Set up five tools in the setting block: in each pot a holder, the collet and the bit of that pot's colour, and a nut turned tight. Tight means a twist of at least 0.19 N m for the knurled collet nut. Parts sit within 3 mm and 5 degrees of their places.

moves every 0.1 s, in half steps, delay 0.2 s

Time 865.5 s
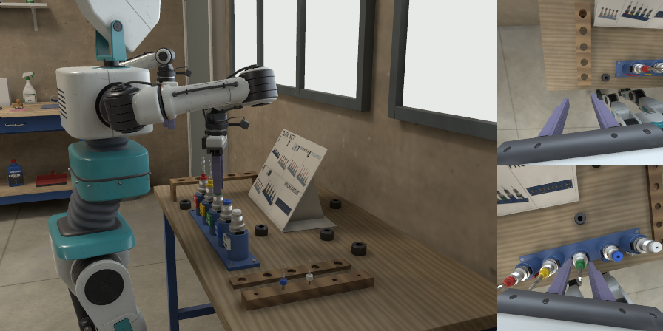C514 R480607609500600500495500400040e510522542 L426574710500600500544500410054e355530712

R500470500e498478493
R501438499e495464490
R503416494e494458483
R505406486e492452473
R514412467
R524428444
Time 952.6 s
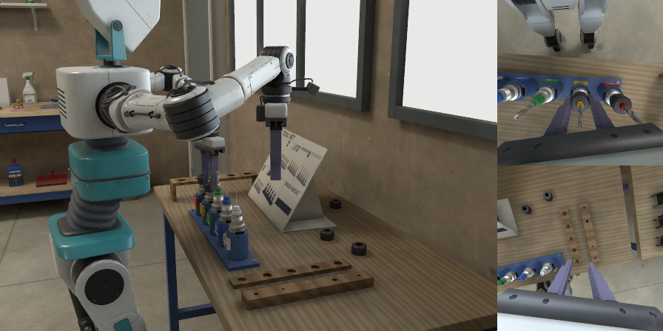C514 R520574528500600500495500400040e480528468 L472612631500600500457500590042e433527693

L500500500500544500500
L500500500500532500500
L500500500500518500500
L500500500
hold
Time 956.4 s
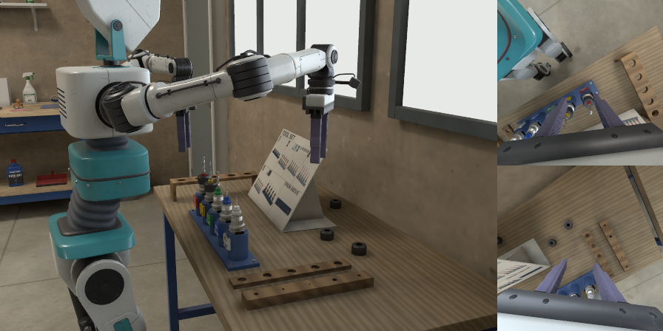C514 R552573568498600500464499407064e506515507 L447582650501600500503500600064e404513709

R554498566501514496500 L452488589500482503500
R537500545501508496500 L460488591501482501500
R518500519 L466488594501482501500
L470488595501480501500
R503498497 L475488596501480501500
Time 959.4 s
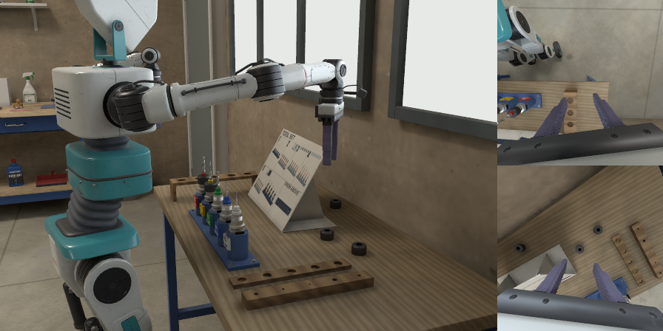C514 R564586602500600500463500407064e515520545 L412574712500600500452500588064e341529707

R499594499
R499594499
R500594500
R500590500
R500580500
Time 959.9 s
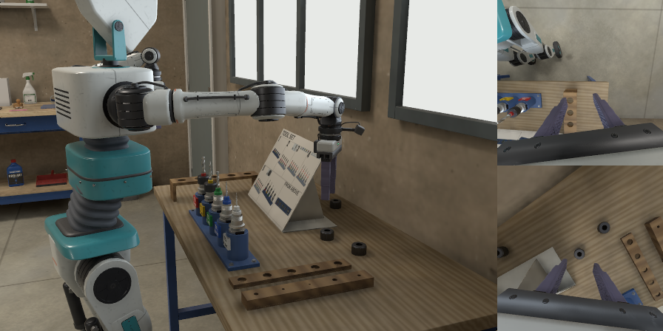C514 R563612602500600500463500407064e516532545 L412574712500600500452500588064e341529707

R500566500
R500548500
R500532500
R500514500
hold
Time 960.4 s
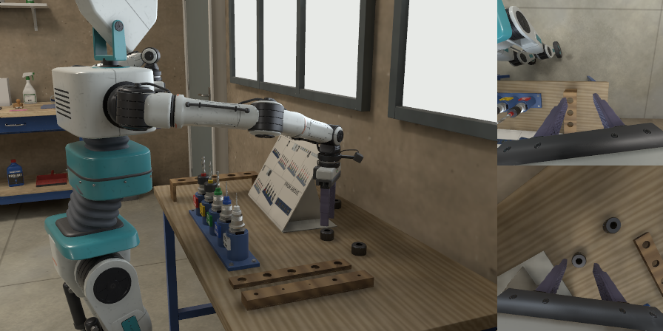C514 R563631602500600500463500407064e515543548 L412574712500600500452500588064e341529707

R500500500
hold
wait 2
R501524501
R501548504
R501550504
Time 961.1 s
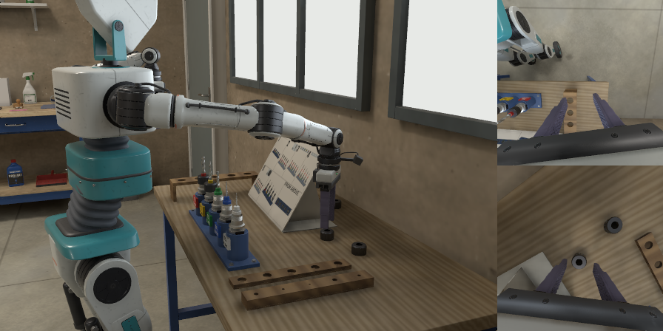C514 R563632602500600500463500407064e515544548 L412574712500600500452500588064e341529707

R501536501
R501522499
R501512501
R500506500
hold
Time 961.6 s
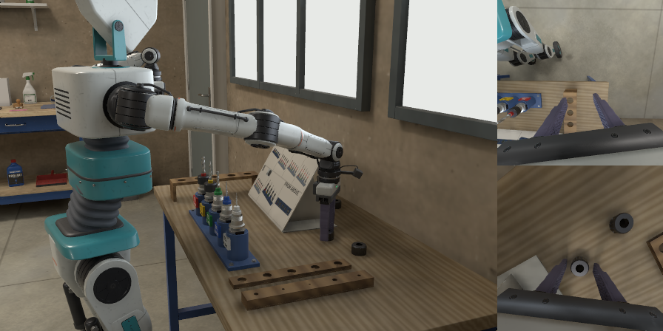C514 R564642603500600500463500407064e513550553 L412574712500600500452500588064e341529707

hold
R501500499500500500460
R500500500500500500460
R499500501500500500460
R500500500500500500460
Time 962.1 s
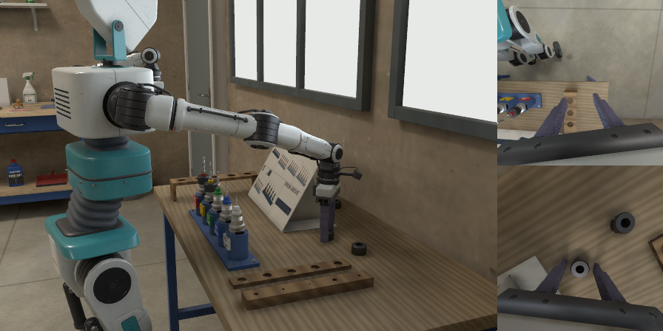C514 R564643603500600500463500407064e513551553 L412574712500600500452500588064e341529707

R501498499500500500460
R500498500500500500490
R500498500500500500490
R500500500500500500490
hold
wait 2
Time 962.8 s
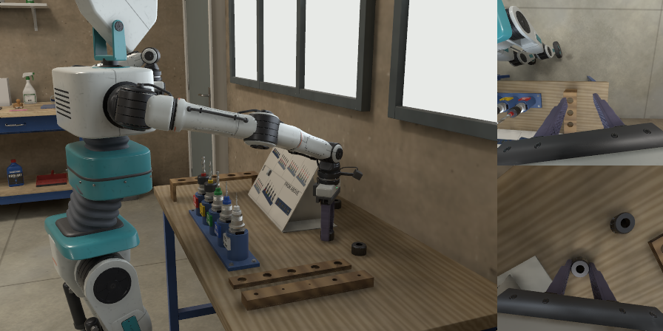C514 R564643603500600500463500407042e513551553 L412574712500600500452500588064e341529707

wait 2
R499470499
R495438497500496500500
R479418489500478500500e519438446
R460412479500458500500
R447414470499448501500
R440420465500446503500
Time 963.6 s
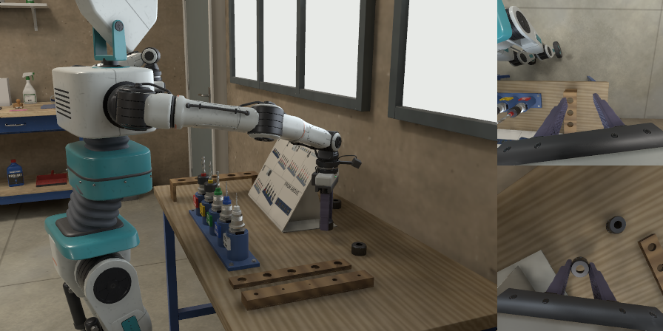C514 R562632602501600500471500404042e515542546 L412574712500600500452500588064e341529707

R434426462500446503500
R430430460500448503500
R427434460497448503500
R426438459497446503500
R425440457500446503500
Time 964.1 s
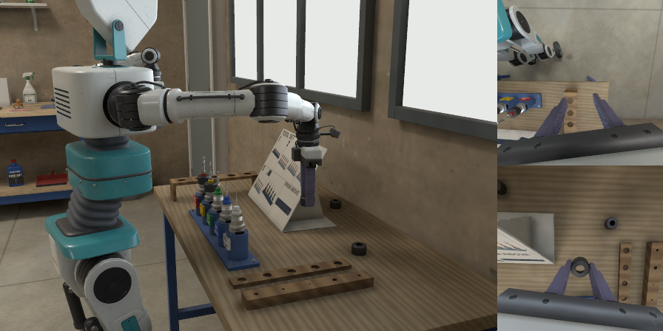C514 R545610592501600501520501402042e516529523 L412574712500600500452500588064e341529707

R423442456500446503500
R422442457499446501500
R420446456499448501500e475480447
R419448454499448501500
R416452454497446503500
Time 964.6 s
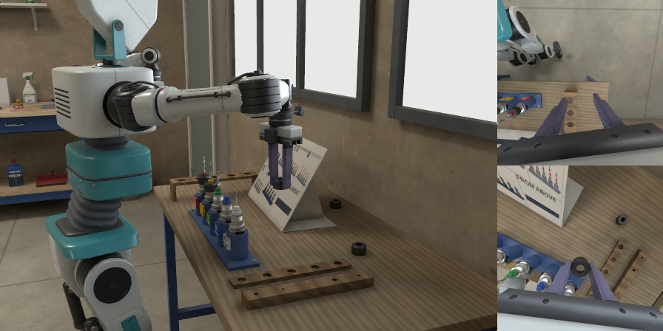C514 R524594580501600500566500425042e510524506 L412574712500600500452500588064e341529707

R415462452498446504500
R416478454500448503500
R433506463499454501500
R455532473499462501500
R478538487500478503500
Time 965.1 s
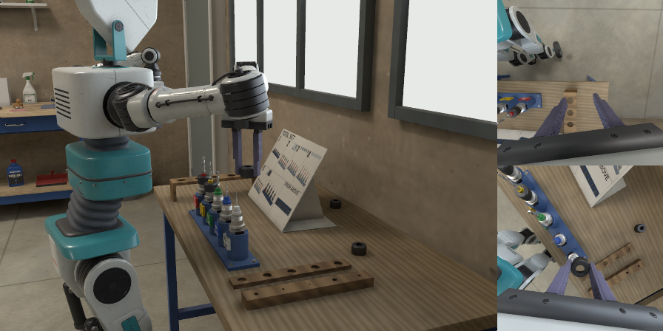C514 R501583567501600501594500465042e502523492 L412574712500600500452500588064e341529707

R492530497500492503500
R499514501
hold
hold
R501500499
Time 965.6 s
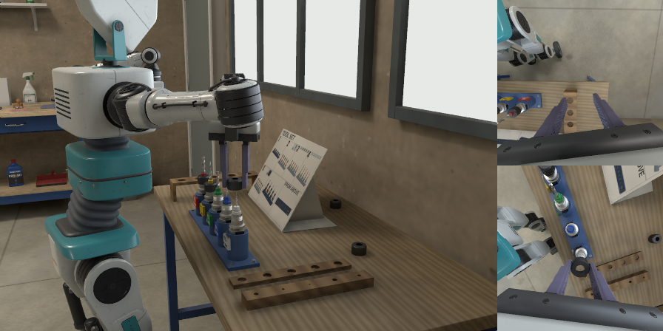C514 R495591564499600500599501483042e501526489 L412574712500600500452500588064e341529707

hold
hold
hold
R503528503
R505558503
R504568502e503512500
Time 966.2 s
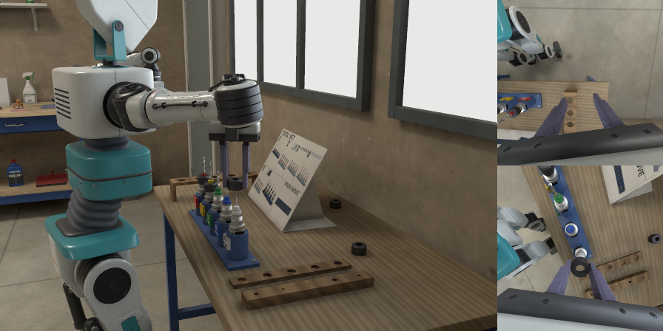C514 R495591563500600500599500483042e501526488 L412574712500600500452500588064e341529707

R501564499
R500550500
R500536500
R500524500
R500516500
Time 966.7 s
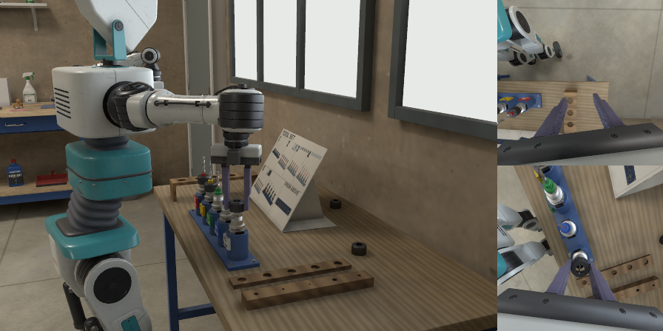C514 R496607564499600500599501483042e502530490 L412574712500600500452500588064e341529707

R500508500
R499502499499500499500
hold
hold
R501502499500546500500
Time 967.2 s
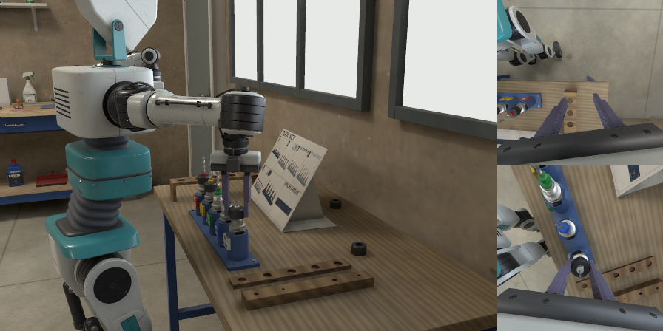C514 R495611564500600500599500483042e502531490 L412574712500600500452500588064e341529707

R501502499500590500500
R501502499500606500500
R501502499500608500500e499498499
R501502499500608500500
R501502499500608500500
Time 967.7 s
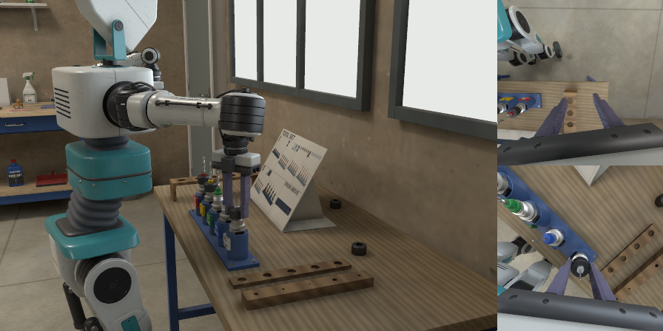C514 R495611564500600500576500435042e502532490 L412574712500600500452500588064e341529707

R501502499500608500500
R501502499500608500500e499498501
R501502499500606500500
R501502499499606499500
R502502496499608499500
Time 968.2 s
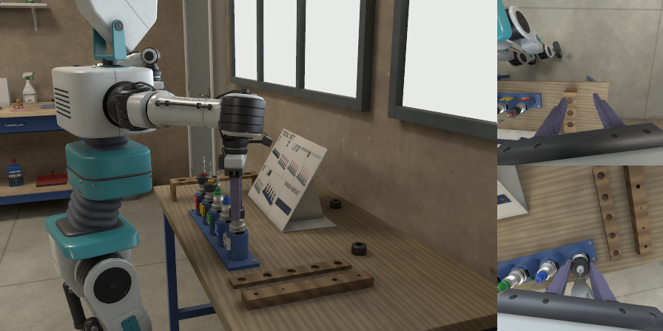C514 R495611564500600500484500401042e502532490 L412574712500600500452500588064e341529707

R502502496500608500500
R502502496500608500500e496498498
R500502497499608499500
R500502497497608500500
R500502497499608501500
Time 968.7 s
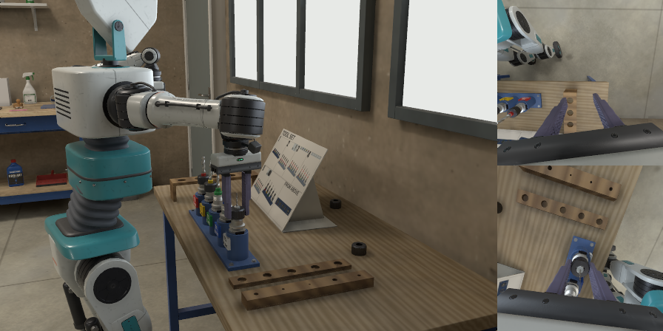C514 R495611564500600501407500462042e502533490 L412574712500600500452500588064e341529707

R500502497500608500500
R500502497500608500500e499498499
R500502497500608500500
R500502497499608499500
R500502497499608499500
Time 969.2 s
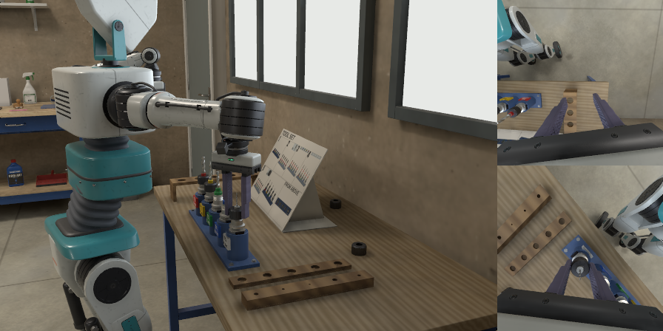C514 R496611564500600500420500560042e502533490 L412574712500600500452500588064e341528707

R500502497500606500500e500498500 Le501500499
R500502497500606500500
R500502497500608500500
R499502499500608500500
R499502499499606501500
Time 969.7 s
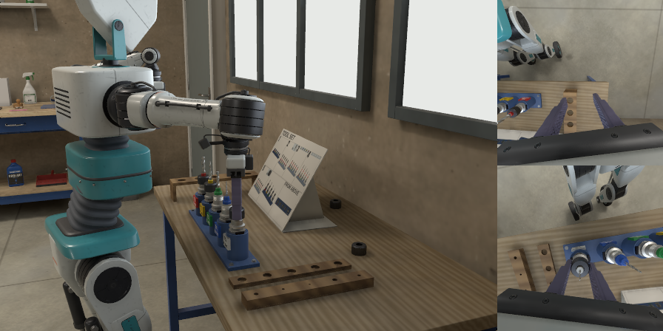C514 R496612564500600500509500600042e502533490 L412574712500600500452500588064e341528707

R499502499499606501500e503498503
R499502499500600500512
R499502499500562500500
hold
R500502500499502501500
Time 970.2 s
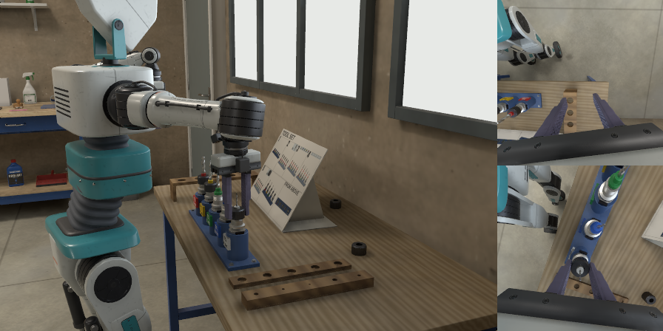C514 R496612564500600500589500546042e502534489 L412574712500600500452500588064e341528707

hold
hold
R500500500500492500500
R500500500500454500500
R500500500500412500500
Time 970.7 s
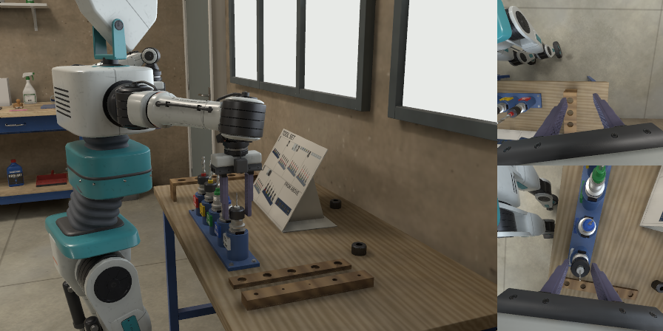C514 R495612564500600500593500537054e502534490 L412574712500600500452500588064e341528707

R500500500500394500500
R500498500501392499500e501494499
R500498500501392499500
R500500500500392500500
R500502500499392501500
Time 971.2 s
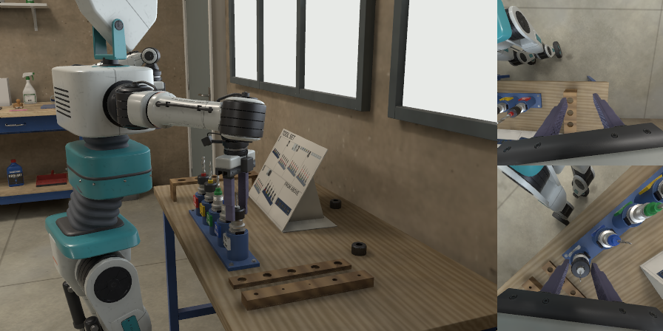C514 R495612564500600500541500591054e502534490 L412574712500600500452500588064e341528707

R503500500500392500500e500494500 Le501500499
R500500500501392501500
R500500500501392501500
R500500500500392500500
R500500500500392500500
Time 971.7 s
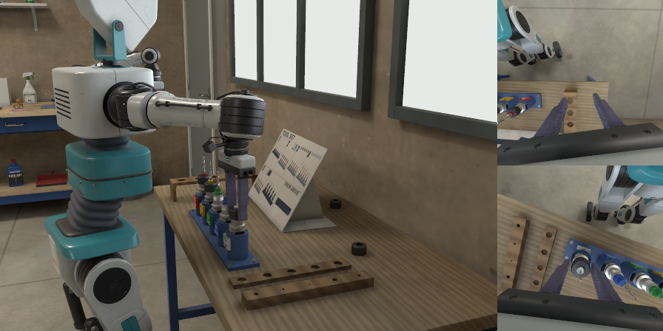C514 R496612564500600500442500581054e502533490 L412574712500600500452500588064e341528707

R500500500500392500500e499494501
R500500500500392500500 Le503504503
R500500500500392500500
R500500500500392500500
R500500500500392500500e499494501
